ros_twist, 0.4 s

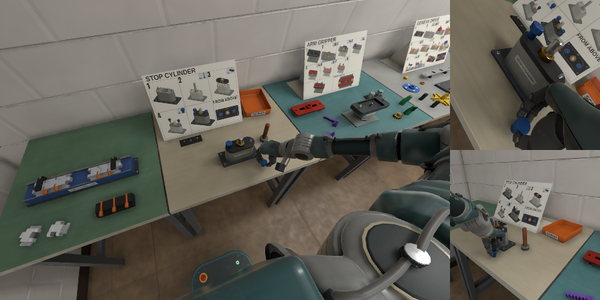R 422 -321 31, 0 -1 -100, 89 45 -1, 19, tips 15 29 124, 24 63 125, 6 63 125, -9 40 62, -21 40 55. Base. Head -20 55. Camera 120 -31 671, 54 -19 -82, -34 -94 0

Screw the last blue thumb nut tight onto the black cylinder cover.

twist: {linear: {x: -0.001, y: 0.000, z: 0.024}, angular: {x: 0.00, y: 0.00, z: 0.00}}
gripper: {position: 0.004}
thumb: {thumb_x: 0.001, thumb_y: 0.004, thumb_z: -0.001}
index: {index_x: 0.000, index_y: 0.000, index_z: 0.000}
middle: {middle_x: 0.000, middle_y: 0.000, middle_z: 0.000}
ring: {ring_x: 0.000, ring_y: 0.000, ring_z: -0.007}
little: {little_x: -0.001, little_y: 0.003, little_z: -0.007}
cmd_vel: {linear: {x: 0.000, y: 0.000}, angular: {z: 0.000}}
head: {pan: 0.00, tilt: 0.00}
